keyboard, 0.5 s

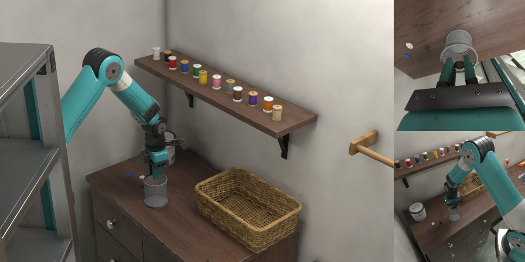R -136 1035 1586, 0 100 0, 48 0 -88, 20. Camera 1159, 0 48 88, 100 0 0

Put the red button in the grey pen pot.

> a2 f43 s1 x20
